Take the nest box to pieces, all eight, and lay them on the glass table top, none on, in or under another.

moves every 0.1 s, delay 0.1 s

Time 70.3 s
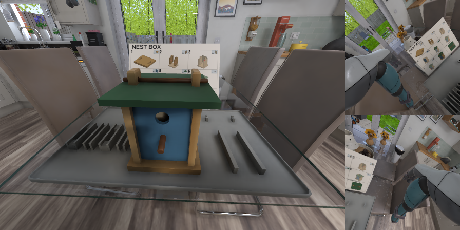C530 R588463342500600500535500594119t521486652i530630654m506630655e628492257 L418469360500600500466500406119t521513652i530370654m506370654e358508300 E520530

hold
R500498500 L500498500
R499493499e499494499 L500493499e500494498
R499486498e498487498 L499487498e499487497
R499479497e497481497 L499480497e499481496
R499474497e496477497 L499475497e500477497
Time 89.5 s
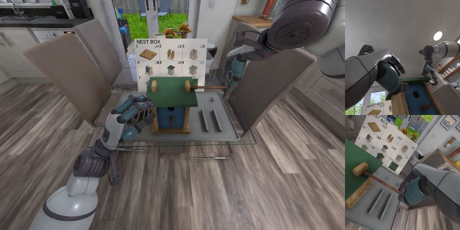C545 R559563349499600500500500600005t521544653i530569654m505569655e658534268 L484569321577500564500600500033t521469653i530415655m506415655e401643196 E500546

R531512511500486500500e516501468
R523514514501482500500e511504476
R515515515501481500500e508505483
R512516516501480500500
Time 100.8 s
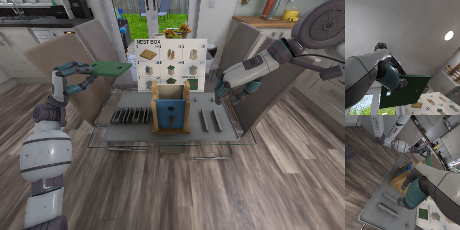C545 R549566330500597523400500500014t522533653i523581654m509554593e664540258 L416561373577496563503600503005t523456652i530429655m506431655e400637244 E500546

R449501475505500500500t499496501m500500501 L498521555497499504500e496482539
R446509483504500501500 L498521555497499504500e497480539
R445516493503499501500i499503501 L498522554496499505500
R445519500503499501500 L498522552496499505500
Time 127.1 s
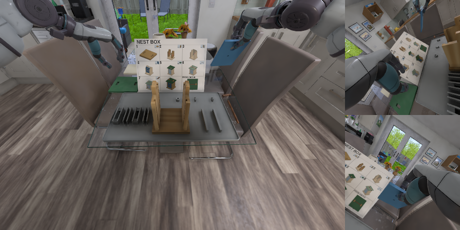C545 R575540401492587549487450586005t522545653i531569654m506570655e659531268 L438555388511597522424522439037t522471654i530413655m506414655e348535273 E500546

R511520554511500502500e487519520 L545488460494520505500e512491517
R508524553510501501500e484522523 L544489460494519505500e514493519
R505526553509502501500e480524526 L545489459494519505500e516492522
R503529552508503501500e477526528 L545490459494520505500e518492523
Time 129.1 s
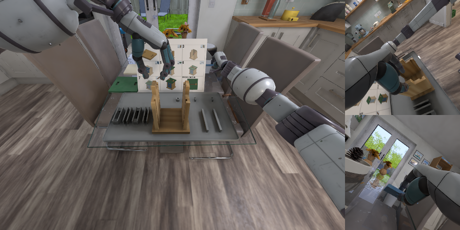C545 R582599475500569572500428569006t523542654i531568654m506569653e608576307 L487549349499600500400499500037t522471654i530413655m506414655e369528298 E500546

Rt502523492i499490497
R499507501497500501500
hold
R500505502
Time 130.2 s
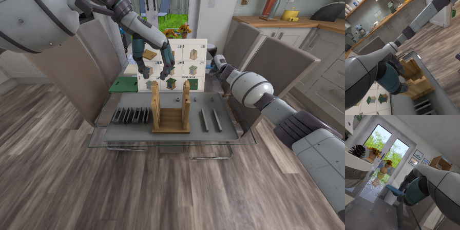C545 R582602474500569572500428569009t523540654i530568654m506570654e608579306 L487549349499600500400499500037t522471654i530413655m506414655e370528298 E500546

R499506502t501518495i499493498m500496499 L498510500499500499500
R499507502496500501500t500506498i500498499m500498499 L497519500
R499508502495500501500t500499500i501500500m500501500 L497524500
R499506503i500500499 L499521501
R499503501496500500500t500501500 L500519500
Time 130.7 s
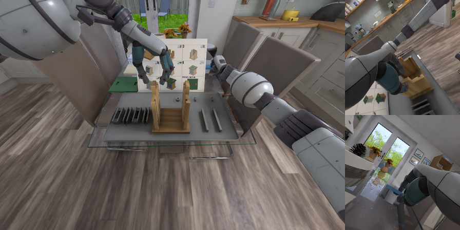C545 R582604474500571571500429571013t523537654i530570654m506571654e608578306 L486555349500600499400500500037t522471654i530413655m506414655e368532297 E500546

R499501501t500502499i500501500m500501500 L500517499
R500501500497500500500t500500499i500503500m500503500 L500511499e498502498
R500503498496500500500t500498499i500508500m500508500
R500500496t499495498i500513500m500512500
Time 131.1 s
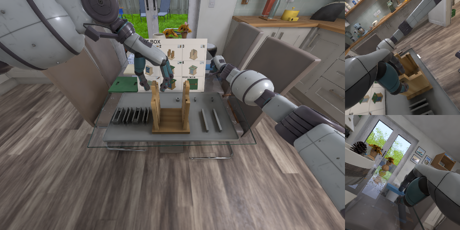C545 R582605474500573568500432573017t523535654i530572654m506573654e608575307 L486562349500600499400500500037t522471654i530413655m506414655e367535296 E500546

R500497494497500500500t499495498i500512500m500509500
R499498493i500505500m500504500
R500497494498500500500t499499499
R500500495498500500500t499501500
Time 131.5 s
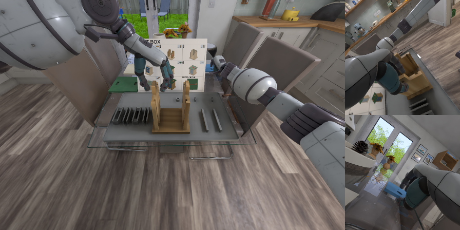C545 R582605472500576565500435576034t522530652i530584654m506584654e611572307 L486562349500600500400500500037t522471654i530413655m506414655e367534296 E500546

Rt500502501
Rt500502501
Rt500502501i500500501
hold
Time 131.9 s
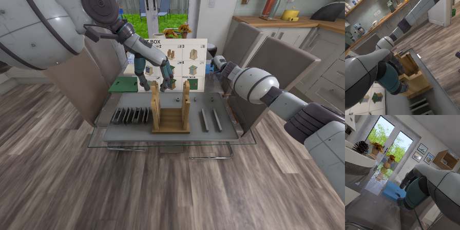C545 R582605471500577564500436577032t521531653i530583654m506583654e612571306 L486562349500600500400500500037t522471654i530413655m506414655e367534296 E500546

hold
hold
L499499499
hold
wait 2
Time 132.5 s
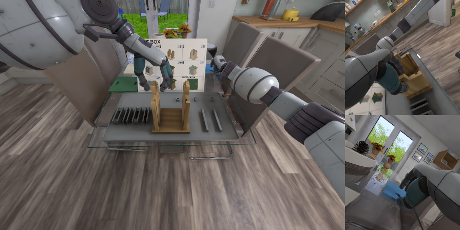C545 R582605471500577564500436577030t521533653i530583655m506583654e612571306 L485562348500600500400500500037t522471654i530413655m506414655e367534296 E500546

R500492495499500500500 Lt500497500i500502500m500502500
R500482488498499500500e520482495 Lt500494500i500505500m500505500
R503468479494497500500 Lt500494500i500505500m500505500
R505461472490495499500 Lt500495500i500505500m500505500
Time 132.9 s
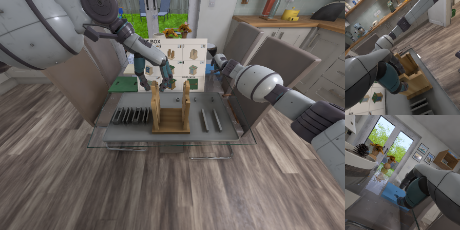C545 R581600468500578563500437578030t521533653i530583655m506583654e616568305 L485562348500600499400500500030t522467654i530417655m506417655e367534296 E500546

R507456467487493499500 Lt500495500i500505500m500505500
R507458465486491499500 Lt500495500i500505500m500505500
R507464470487492500500 Lt500495500i500506500m500505500
R505472478490494500500 Lt499495500i500506500m500505500
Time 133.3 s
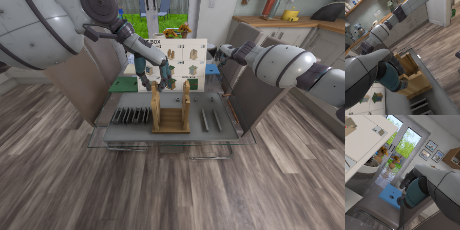C545 R584584455496586550491450586030t521533653i530583655m506583654e630548300 L485562348500600500400500500018t522461654i530423655m506423655e367534296 E500546

R502485488493497500500 Lt499495500i500506500m500505500
Lt500499500i500501500m500506500
Lt500494498i500504499m500501499
Lt501485495i500508497m500503498
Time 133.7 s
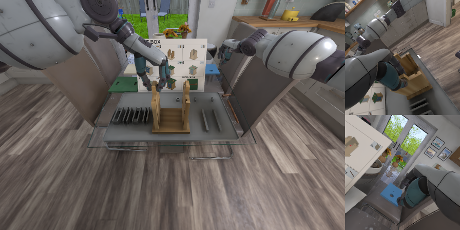C545 R584579450494590543488456589030t521533653i530583655m506583654e634539298 L485561348500600500400500500012t521460654i530427655m506428655e367534296 E500546

Lt502478492i500513495m500505496
Lt502478493i500514495m500507497
Lt502478493
Li499514495
hold
R500498494500498500500t500497500i500503500m500503501 L500496500
R500493482499495499500e514490488 L500488500
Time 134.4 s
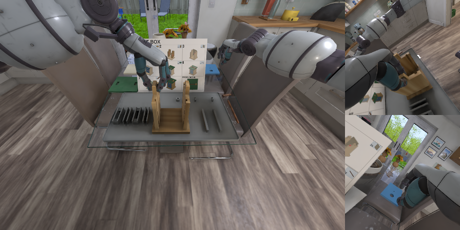C545 R584579450494590543488457589030t521533653i530583655m506583654e634539298 L485562348500600500400500500009t522457653i530427655m506427655e367534296 E500546

R501486469498491498500t500497500m500503500 L501479500
R502479457498488497500 L501472499
R502477450497486496500 L496468500501498499500
R502477447496485496500e529485467 L486468503502494497500e489487489
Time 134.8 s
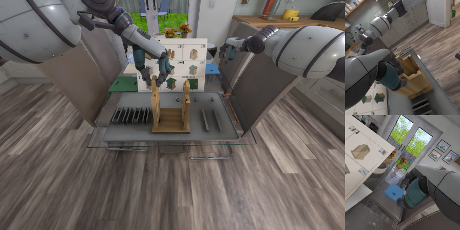C545 R584574440492591541478458588037t521530653i530586655m506587654e642535290 L486555348500600499400500500009t522457653i530427655m506427655e368531297 E500546

R499477447495485497500e526486468 L475475505504489495500e478491477
R494477447495484497500e522489471 L466486507506485494500e468499466
R489478448495483496500e519492474 L462495507507483493500e466504460
R484479449495482496500e514493480 L461500508507483492500e465508456
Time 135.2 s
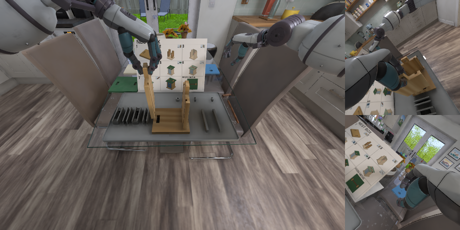C545 R583565419490593535458464583037t521529653i530586655m506587654e652530277 L477545351506600505401506487009t522457653i530427655m506426655e360528289 E500546

R478482451494482496500e509494486 L462500508507483492500e468508456
R473484453494481496500e506494491 L462500508507483492500e471505455
R467485456494481495500 L463500508507483492500
R463486459495481495500 L463500509507483492500
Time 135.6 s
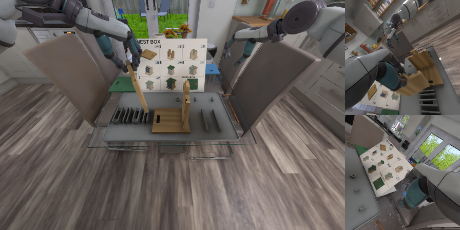C545 R575558399488595527437471573037t521529653i530586655m506587654e657528270 L463545354514598516408519465009t521457653i530427655m506426655e347531272 E500546

R460487460495482495500 L464501510507483492500
R460489461494482496500 L465501513507483492500
R459489461494482496500e490491514 L467501516507482492500
R458488462494481496500e488489515 L469503519507482492500e488502470
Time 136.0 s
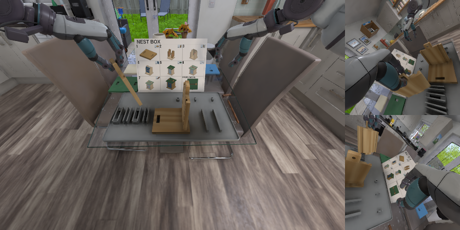C545 R560553383489598519420480556037t521529653i530586655m506587654e656526272 L448545359519594529422532447009t521457653i530427655m506426655e339533256 E500546

R458488462495481495500e487490517 L472504522508483493500m501508496
R458488462495481495500e485490519 L473504526508483493500
R459490461495482495500e483490520 L476507531507482492500
R458490462495482495500e481490522 L478508536507482492500
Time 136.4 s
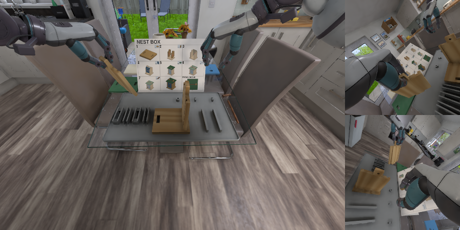C545 R544549367492599511407489535037t521529653i530586655m506587654e651522278 L436546369520588542440545434009t521457653i530427655m506426655e335534247 E500546

R456493465495482495500 L481508540508482493500
R453500469494482495500 L482511543508482493500
R456503476495484496500 L484508546508482492500
R464507483496488497500e476495523 L485510547508483492500e510518523
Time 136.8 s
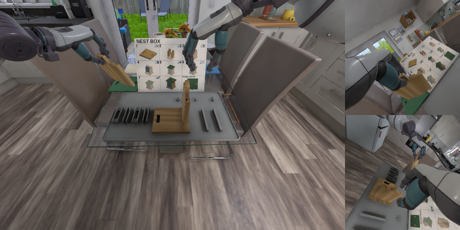C545 R526545353497600504401497512037t521529653i530586655m506587654e643518288 L428549384517582554463556426009t521456653i530427655m506426655e336538249 E500546

R477506490498492499500 L487509542508484494500e511518523
R490502495 L490506533506487496500
L494503521504491497500
hold
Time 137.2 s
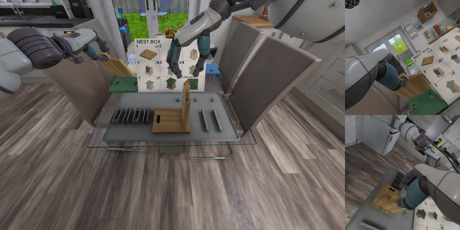C545 R516548348500600500400500499037t521529653i530586655m506587654e636517295 L422553401512576564484565426009t521456653i530427655m506427655e340545257 E500546

L500500503502498500500
hold
L500500500
R500502501
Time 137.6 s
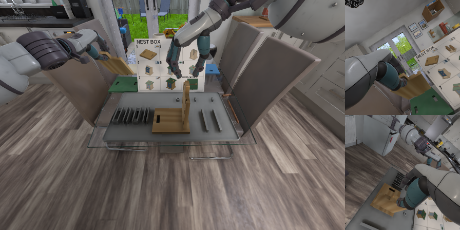C545 R516548348499600500400499499037t521529653i530586655m506587654e636517295 L421553404511574566488567427009t521456653i530427655m506427655e341547259 E500546

R501511501500501499500
R503520501
R503525500
R502523500500501500500
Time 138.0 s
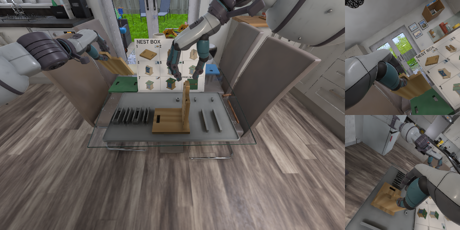C545 R517552348500600500400500500037t521529653i530586655m506587654e636519295 L421553404511574566488567427009t521456653i530427655m506427655e341547259 E500546

R500521500e502507499
R500518500e502507499
R500512500e502505499
Re500502500
